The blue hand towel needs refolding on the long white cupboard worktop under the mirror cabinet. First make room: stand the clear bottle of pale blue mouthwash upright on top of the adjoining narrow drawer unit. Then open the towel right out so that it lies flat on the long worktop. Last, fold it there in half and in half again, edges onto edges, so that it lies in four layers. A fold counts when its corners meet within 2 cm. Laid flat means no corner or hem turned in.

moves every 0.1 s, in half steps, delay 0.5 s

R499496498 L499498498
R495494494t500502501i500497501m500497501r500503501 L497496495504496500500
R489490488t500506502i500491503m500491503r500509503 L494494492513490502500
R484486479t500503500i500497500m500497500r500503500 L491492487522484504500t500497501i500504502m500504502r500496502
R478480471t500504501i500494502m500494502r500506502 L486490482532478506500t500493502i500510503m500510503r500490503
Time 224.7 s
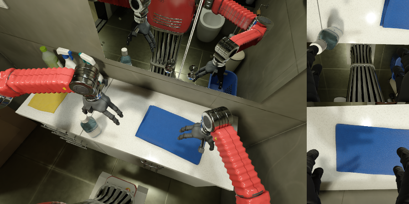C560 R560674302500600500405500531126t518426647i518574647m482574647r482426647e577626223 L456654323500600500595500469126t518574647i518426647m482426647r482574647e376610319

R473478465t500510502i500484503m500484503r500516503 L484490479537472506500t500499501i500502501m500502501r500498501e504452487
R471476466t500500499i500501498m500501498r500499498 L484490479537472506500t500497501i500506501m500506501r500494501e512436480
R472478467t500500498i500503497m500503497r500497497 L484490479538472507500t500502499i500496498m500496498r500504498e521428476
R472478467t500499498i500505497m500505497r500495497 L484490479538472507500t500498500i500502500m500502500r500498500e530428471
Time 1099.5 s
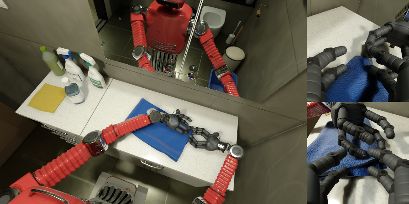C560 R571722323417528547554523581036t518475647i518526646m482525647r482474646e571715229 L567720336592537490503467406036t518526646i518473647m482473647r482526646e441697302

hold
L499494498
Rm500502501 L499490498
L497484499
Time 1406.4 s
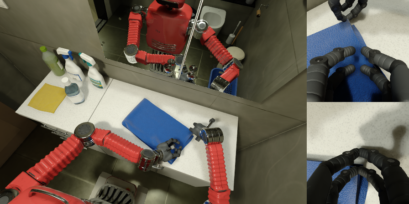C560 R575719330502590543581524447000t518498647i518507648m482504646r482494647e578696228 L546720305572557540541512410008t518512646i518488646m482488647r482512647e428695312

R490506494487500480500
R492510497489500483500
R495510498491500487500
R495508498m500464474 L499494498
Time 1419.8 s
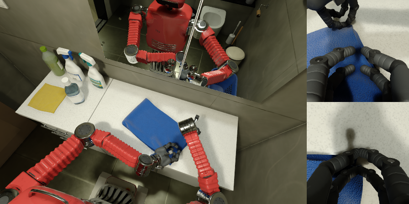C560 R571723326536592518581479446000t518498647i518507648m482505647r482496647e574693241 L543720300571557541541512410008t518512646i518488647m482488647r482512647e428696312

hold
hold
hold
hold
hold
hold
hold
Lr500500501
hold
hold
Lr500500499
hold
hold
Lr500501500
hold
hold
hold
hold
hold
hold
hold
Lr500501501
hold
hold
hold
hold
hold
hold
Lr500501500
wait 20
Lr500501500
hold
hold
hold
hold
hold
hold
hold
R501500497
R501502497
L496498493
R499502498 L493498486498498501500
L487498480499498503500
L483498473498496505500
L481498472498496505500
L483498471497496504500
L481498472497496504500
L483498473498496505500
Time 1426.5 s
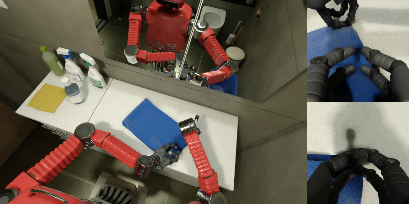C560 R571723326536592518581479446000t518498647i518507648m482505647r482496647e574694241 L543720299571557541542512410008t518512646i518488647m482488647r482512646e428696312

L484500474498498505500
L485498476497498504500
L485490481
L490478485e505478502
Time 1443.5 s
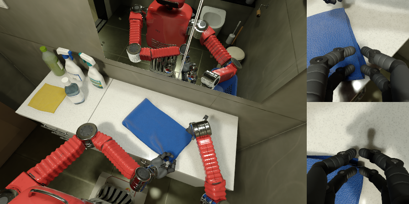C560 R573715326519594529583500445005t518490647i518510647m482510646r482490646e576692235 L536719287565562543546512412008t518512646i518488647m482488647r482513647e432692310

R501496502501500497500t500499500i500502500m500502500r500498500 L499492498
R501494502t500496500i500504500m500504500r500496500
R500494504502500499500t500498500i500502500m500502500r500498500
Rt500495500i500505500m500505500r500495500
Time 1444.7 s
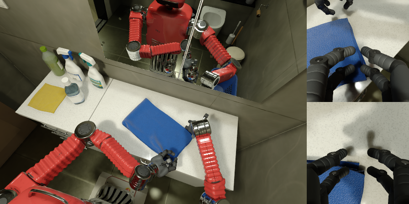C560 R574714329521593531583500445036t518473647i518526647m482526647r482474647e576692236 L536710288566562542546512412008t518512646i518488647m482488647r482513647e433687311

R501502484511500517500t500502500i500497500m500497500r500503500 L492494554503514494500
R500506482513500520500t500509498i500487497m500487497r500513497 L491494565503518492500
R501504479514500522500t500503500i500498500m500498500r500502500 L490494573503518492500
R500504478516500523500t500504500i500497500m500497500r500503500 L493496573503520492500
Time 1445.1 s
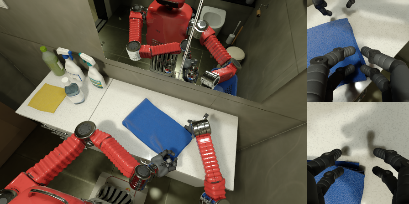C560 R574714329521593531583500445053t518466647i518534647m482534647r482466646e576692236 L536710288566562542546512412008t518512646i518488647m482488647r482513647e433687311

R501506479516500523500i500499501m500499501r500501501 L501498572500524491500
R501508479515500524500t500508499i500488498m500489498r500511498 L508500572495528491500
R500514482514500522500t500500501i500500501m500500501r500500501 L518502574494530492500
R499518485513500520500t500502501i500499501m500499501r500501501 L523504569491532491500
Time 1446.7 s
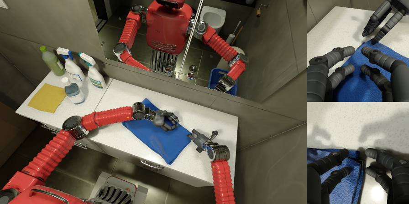C560 R573722320485582556573547451027t518478647i518521647m482522647r482478647e582697209 L544711335588547489489499401010t518513646i518487647m482487647r482513647e413694320

R495502503493500490500t500506498i500491497m500492497r500509497
R494500505495500491500t500503500i500497500m500497500r500503500
R495500503497500495500t500504499i500494498m500494498r500506498
R498498501500500500500t500498501i500502501m500503501r500498501
R497498499502500504500t500502501i500500501m500499501r500500501
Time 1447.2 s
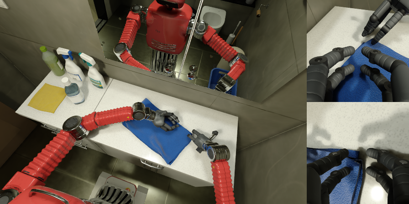C560 R573722320485582555574547451029t518478647i518522647m482522647r482478647e582697209 L544711335588547490489499401010t518513646i518487647m482487647r482513647e414694320

R497498499t500503499i500496499m500497499r500504499
R497496499499500498500t500500501i500501501m500501501r500499501
R496494502496500493500t500501501i500499501m500499501r500501501
R495494503494500489500t500503499i500495499m500495499r500505499
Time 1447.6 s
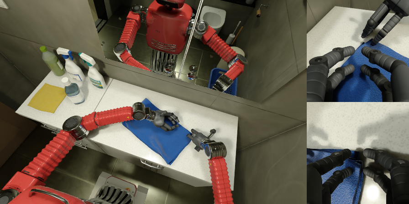C560 R572723321489585552576541449018t518482645i518516645m482516645r482484645e581697212 L544711335588547490489499401010t518513646i518487647m482487647r482513647e414694320

R494492501492500488500t500501500i500500501m500500501r500500501
R496494500492500488500t500503500i500498500m500498500r500502500
R496492502494500489500t500503500i500496499m500496499r500504499
R496494500495500491500t500510496i500486494m500486494r500514494
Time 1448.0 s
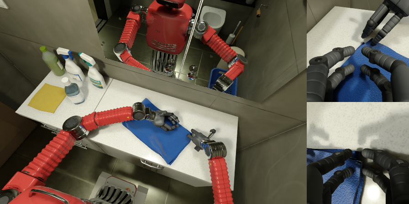C560 R572723321489585552576541449016t518483646i518515646m482516646r482484646e581698212 L544711335588547490489499401010t518513646i518487647m482487647r482513647e414694320

R496494500495500491500t500501500i500499500m500499500r500502500
R496496500496500493500t500501500i500499500m500499500r500501500
Rt500507497i500491496m500489496r500512495
R498496501501500502500t500500502i500501502m500501502r500500502
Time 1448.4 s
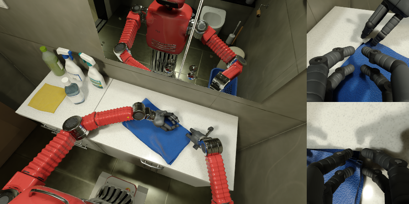C560 R572722322496588548579532447012t518486646i518514646m482515646r482486646e581697216 L544711335588547490489499401010t518513646i518487647m482487647r482513647e414694320

R498496501t500501502i500500503m500500502r500498502
R497496499502500504500t500501502m500504502r500496502
R497496499t500504500i500497500r500497500
Rt500505500i500494500r500498500
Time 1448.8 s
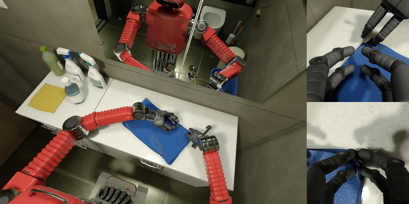C560 R571722322501589545580526447003t518490645i518508645m482510645r482490645e580697219 L544711335588547490489499401010t518513646i518487647m482487647r482513647e414694320

Rt500505500
Rt500506499i500494499
Rt500509496i500487494m500488496r500510496
Rt500518490i500473485m500475488r500524489
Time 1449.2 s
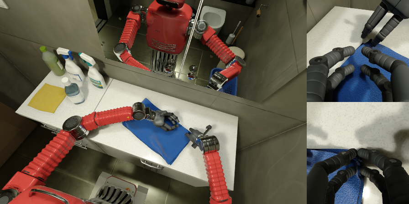C560 R570722322499589546580528447000t518492647i518507647m482511647r482489647e580697219 L544711335588547490489499401010t518513646i518487647m482487647r482513647e414694320

Rt500526483i500462474m500465479r500534480
R500494500t500527483i500462472m500467479r500533479
R501488502t500526483m500468479
R500482504
R500484504i500462473
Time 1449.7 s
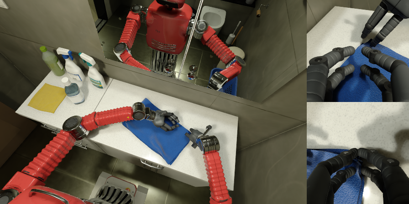C560 R570722323499589546580529447000t518495648i518506648m482511646r482490646e580697219 L544711335588547490489499401010t518513646i518487647m482487647r482513647e414694320

R499490503
R500494500
hold
hold
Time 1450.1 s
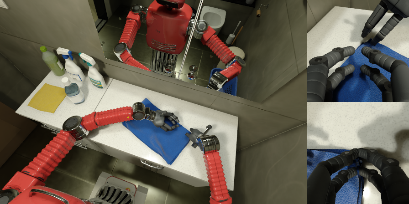C560 R571721323499589546580529447000t518497647i518506648m482507645r482493645e580697219 L544711335588547490489499401010t518513646i518487647m482487647r482513647e414694320

R499496503499500498500 L497496504501500497500
R499496507498500496500 L496496509
R498498513496500493500 L496498509
R496500513495500491500 L498498505499500498500
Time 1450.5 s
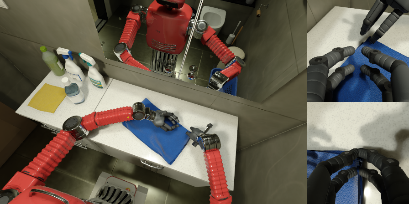C560 R571719324499589546580529447000t518497647i518506648m482507645r482493645e580696221 L544711335588547490489499401010t518513646i518487647m482487647r482513647e414694320

R490502512493500490500
R488502511492500488500
R486504507491500487500
R488506504493500486500
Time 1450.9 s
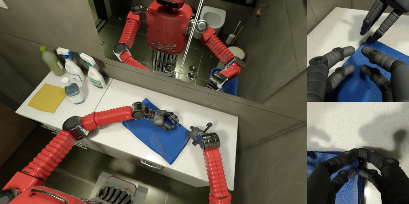C560 R571719325500589545580527447000t518497647i518506648m482507645r482493645e580696222 L543711336588546490489500401010t518513646i518487647m482487647r482513647e413695320

R492508502494500488500
R495508498494500489500
R496506497
R497504499498500496500
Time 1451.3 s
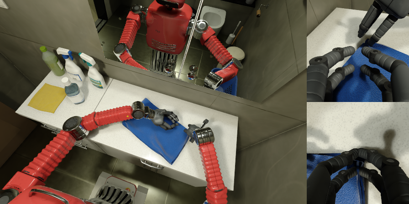C560 R569720328507591540582517445000t518497647i518506648m482507645r482493645e578696228 L543711337589545489489499401010t518513646i518487647m482487647r482513647e413696320

hold
hold
hold
R501502497
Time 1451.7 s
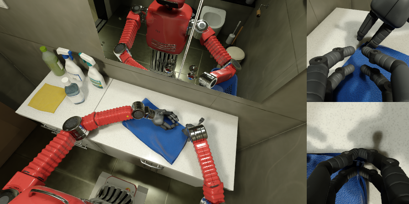C560 R568722328515592536583508445000t518497647i518506648m482507645r482493645e577696232 L543711337589545489489499401010t518513646i518487647m482487647r482513647e413696320

L504500498m500501500
L510508497
L516516496501500497500t500499500i500502499m500503499r500497499
L521524496i500501500m500501500r500499500
L516526496
L508524498499500498500
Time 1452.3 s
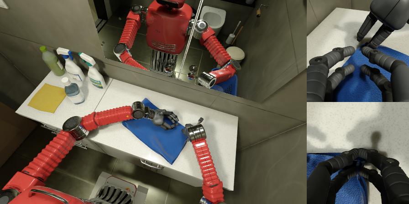C560 R568722328516592535583507445000t518497647i518506648m482507645r482493645e577696233 L543711337589545489489499401010t518513646i518487647m482487647r482513647e413696320

L498520501
L488512508500502500500
L481504515501504502500
L474502520502504504500
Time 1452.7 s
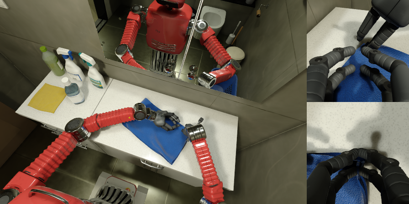C560 R568722328516592535583507445000t518497647i518506648m482507645r482493645e577696233 L546715336589544490488500401008t518512646i518488646m482489647r482511646e416698319

L471500522502506504500m500499499r500501499
L470498525502506504500
L469498523500506504500m500498500r500501500
L469496523500506504500
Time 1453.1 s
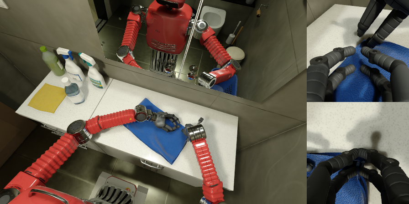C560 R568722328516592535583507445000t518497647i518506648m482507645r482493645e577696233 L547719337589544489488499401008t518512646i518488647m482488647r482512647e417701317

L469498523499506503500
L470498525501506502500r500499500
L472498524502506504500t500501500i500499500m500498500r500499500
L471498522502508504500
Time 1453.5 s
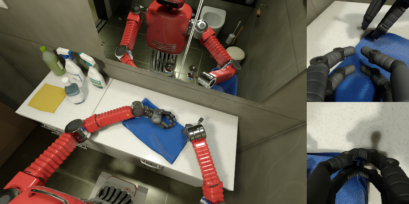C560 R568722328516592535583507445000t518497647i518506648m482507645r482493645e577696233 L541720341588546486484500401008t518512646i518488647m482489646r482513646e414701319

L471498522500506504500
L468498526500504504500
L468496526502502504500m500498501
L467498528502500504500
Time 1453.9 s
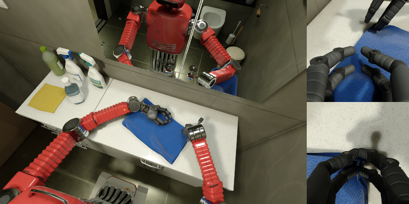C560 R568722328516592535583507445000t518497647i518506648m482507645r482493645e577696233 L534720347586548482480500402008t518512646i518488647m482488646r482514647e411700320

L466498526501498506500m500499501r500499499
L468498526501498506500
L468498526503500505500t500501500i500499500r500500499
L468498526502500504500
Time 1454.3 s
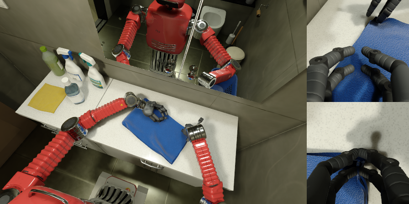C560 R568722328516592535583507445000t518497647i518506648m482507645r482493645e577696233 L528720351584550478475499403010t518513646i518487647m482487646r482513647e410699321

L468498526500498504500
L467498528501498506500
L467498528m500499500r500501500
L470498525503498505500
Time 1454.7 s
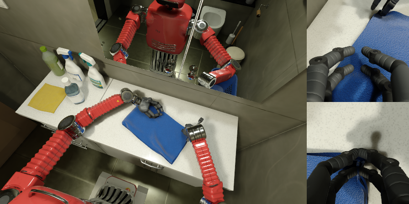C560 R568722328516592535583507445000t518497647i518506648m482507645r482493645e577696233 L521720357582553480476499403010t518513646i518487647m482486647r482513646e406697322

L469498523501496506500t500501500i500499500m500498500r500501500
L469496523501496506500
L472498524500496504500m500498500
L472498524502496504500
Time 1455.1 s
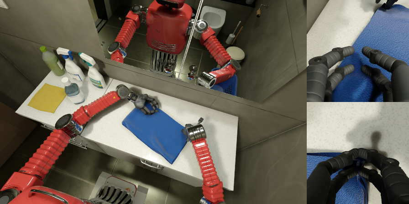C560 R568722328516592535583507445000t518497647i518506648m482507645r482493645e577696233 L515720362581555481477499403012t518514646i518486647m482486647r482514646e403696324

L472498524503494505500m500498500
L474498523501494506500
L476498519501494506500
L474498520502492508500
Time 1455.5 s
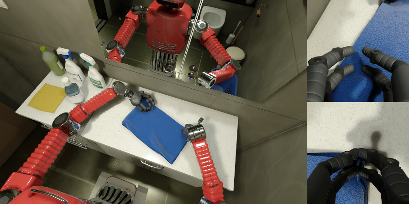C560 R568722328516592535583507445000t518497647i518506648m482507645r482493645e577696233 L509720368579559482479499402013t518514646i518486647m482486647r482515646e400694325

L474498523502492508500
L475498522500492509500r500500501
R502502499 L481498519499492507500
L480496517501492506500r500499500
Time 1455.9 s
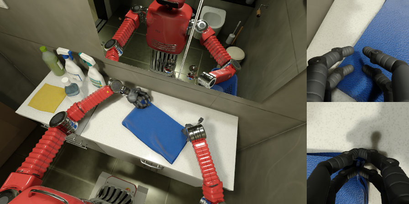C560 R568722328516592535583507445000t518497647i518506648m482507645r482493645e577696233 L502720374577562486483500402014t518515646i518485647m482485646r482515646e398693326

L478494514502492504500m500501500
L480486510502494504500r500498499
L484474504499494503500
L487460498501494502500
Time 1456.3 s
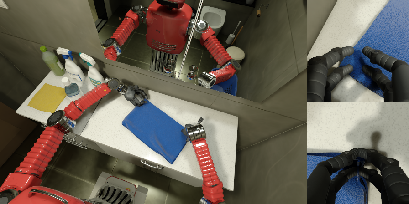C560 R568722328516592535583507445000t518497647i518506648m482507645r482493645e577696233 L497721379574566491488499401014t518515646i518485647m482484646r482516647e395691326

L495458487500496500500
L510464472500500496500
L532474458499502494500
L552484444500504491500
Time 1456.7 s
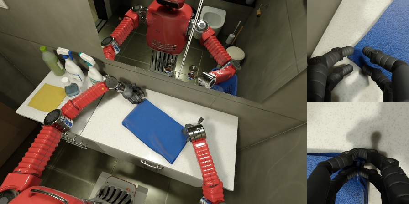C560 R568722328516592535583507445000t518497647i518506648m482507645r482493645e577696233 L492720382572569495494500400014t518515646i518485647m482484647r482515647e392689327

L563490436499508489500
L565492435499508489500
L567490434498508488500
L566494436498506488500
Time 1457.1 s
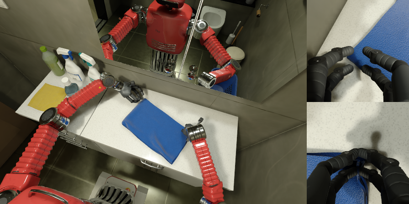C560 R568722328516592535583507445000t518497647i518506648m482507645r482493645e577696233 L492712380573569497497500400014t518515646i518485647m482485646r482515646e388686328

L564500440498504488500
L560510446501504488500
L556514451501502488500
L557518453499502489500
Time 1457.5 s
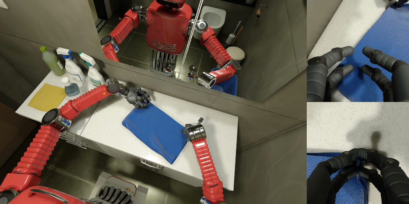C560 R568722328516592535583507445000t518497647i518506648m482507645r482493645e577696233 L504710367577563494492500400014t518515646i518485647m482485646r482515646e391689327

L554518456499502489500
L549520459499502489500
L535522468
L519522484500500496500
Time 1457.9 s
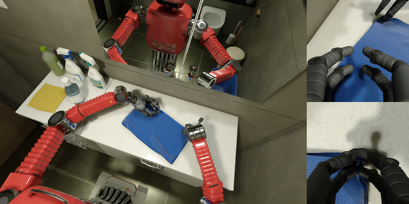C560 R568722328516592535583507445000t518497647i518506648m482507645r482493645e577696233 L518710355582557490489500401014t518515646i518485647m482485646r482515646e397693326

L510520493
L504516498
L501510497
L499504498
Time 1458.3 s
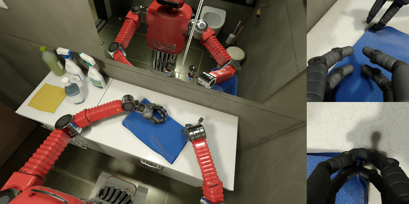C560 R568722328516592535583507445000t518497647i518506648m482507645r482493645e577696233 L529715345586550489487500401014t518515646i518485647m482485646r482515646e403698323

Lr500501500
hold
hold
R502500499498500496500
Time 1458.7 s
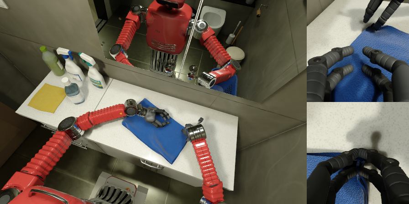C560 R568722328516592535583507445000t518497647i518506648m482507645r482493645e577696233 L532719343587548489487500401014t518515646i518485647m482485646r482515646e405701322

R502500499495500494500
R502498499493500490500 Lr500501501
R501498497491500487500t500525484m500469480r500531480
R501496497492500484500t500518489i500471482m500476487r500524487
R500494500491500482500t500506496i500487493m500489496r500511496
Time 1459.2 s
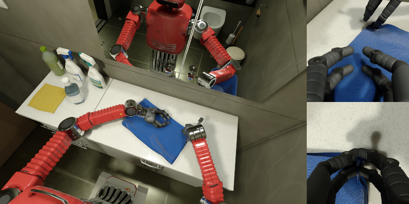C560 R568722328516592535583506445000t518497647i518506648m482507645r482493645e577696233 L532720343587548489487500401014t518515646i518485647m482485647r482515646e405702322

R500494500489500483500t500494499i500503498m500502501r500497501
R499494498490500485500t500497500i500502499m500500501r500500501 Lm500501500
R503494496490500485500t500495500i500505500m500503501r500497501 Lr500501500
R506496495490500485500e496486513
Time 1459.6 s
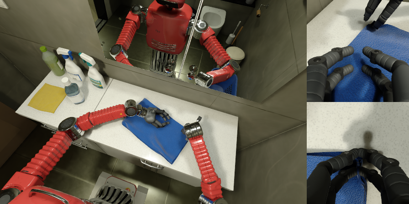C560 R568722328523593529583497445000t518496647i518506648m482507645r482493645e576695236 L532720343587548489487500401014t518515646i518485647m482485646r482515647e405702322

R511496494493502486500t500494500i500506500m500506500r500494500e499482507
R513498491494502489500t500499500i500502500m500502500r500497500e503480501
R513498491493500490500t500498500i500503500m500502500r500496500e503482501
R512498492494500492500e503484501
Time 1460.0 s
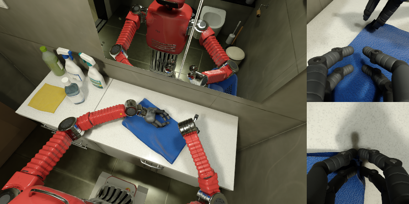C560 R568721327534591523582483446000t518492646i518507646m482509647r482491646e574694240 L532720343587548489487500401014t518515646i518485647m482485646r482515647e405702322

R507498496496500493500e502486499 Lm500499500e499494503
Re502488499
R501498497r500501500
Rt500499500m500501500 Lm500499501
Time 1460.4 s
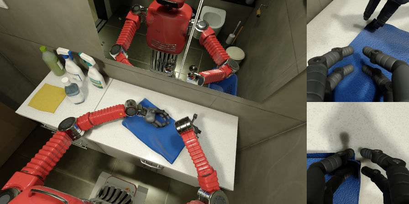C560 R571721326542589517580472447009t518488646i518512647m482513647r482485647e574690242 L532720343587548489487500401014t518515646i518485647m482486646r482515647e405702322

R502496499501500502500r500502500
R502492499504500507500t500498500i500502500m500502500r500501500
R504484500510500515500t500497500i500503500m500503500r500499500 L499496498
R507476501516500523500t500499501i500502500m500502500r500499500 L499490498
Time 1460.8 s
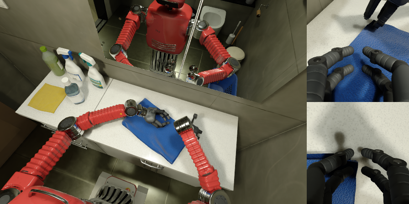C560 R572721326546588515579468447011t518487646i518514647m482513647r482484647e574687242 L532720343587548489487500401014t518515646i518485647m482485646r482515647e404701322

R509472500518500527500t500496500i500504500m500504500r500496499 L497476499m500499500
R507474501517498525500t500499500i500502500m500502500r500499500 L495464498
R504482503511498517500t500496500i500505500m500505500r500496500 L493460499
R500490504507500510500t500499500i500501500m500501500r500499500 L495462498m500500499r500499500
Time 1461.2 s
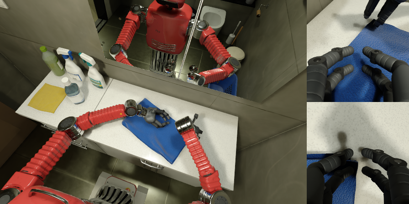C560 R572720326543589516580472447014t518485646i518514647m482515647r482484647e574687241 L532720343587548489487500401014t518515646i518485647m482485647r482515647e404701322

R499494507t500496500i500504500m500504500r500496500 L495474498
R501496506502500504500t500499500i500501500m500501500r500499500 L496486497
R498494505t500496500i500504500m500504500r500496500 L499494498
R498496505501500502500t500499500i500501500m500501500r500499500
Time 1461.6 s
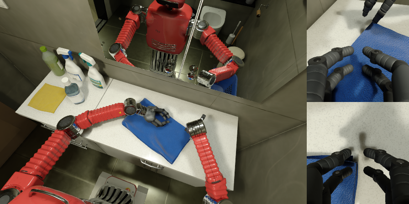C560 R574716326528592527583491445020t518482647i518518647m482518647r482482646e577686235 L532716343587548489487500401014t518515646i518485647m482485647r482515647e404699323

R498496505503500501500t500496500i500504500m500504500r500496500
R500496504t500499500i500501500m500501500r500499500
R500494504501500502500t500496500i500504500m500504500r500496500
R500494504502500504500t500499500i500501500m500501500r500499500
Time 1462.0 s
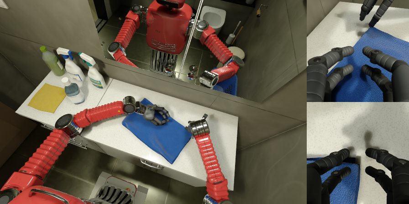C560 R574715328523593530583497445026t518479647i518521647m482521647r482479647e577687235 L531711343587548489487500401014t518515646i518485647m482485646r482515647e403696324

R499496503t500496500i500504500m500504500r500496500
Rt500494500i500507500m500507500r500493500
Rt500492500i500508500m500508500r500492500
hold
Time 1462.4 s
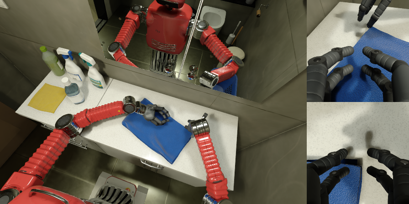C560 R574715330522593531583498445032t518476647i518524647m482524647r482476647e577687236 L531711343587548489487500401014t518515646i518485647m482485646r482515647e403696323

hold
hold
R504498495504500507500
R510498493506500515500
